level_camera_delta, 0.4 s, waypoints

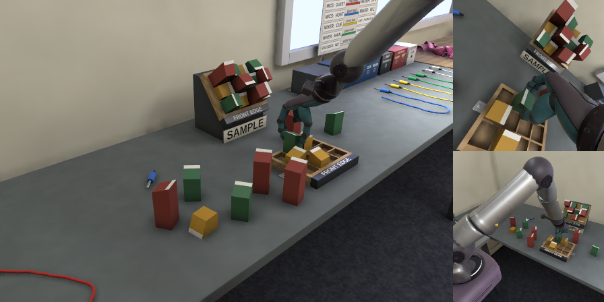R 181 427 905, -3 100 -2, -67 0 74, 43, tips 15 17 124, 24 76 126, 6 76 126, -10 42 57, -22 41 51. Base. Camera 502, 0 46 89, 100 0 0

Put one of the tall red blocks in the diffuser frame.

R458452461496521495516t500492500i500507500m500508500r500498508l500499505 B500500500
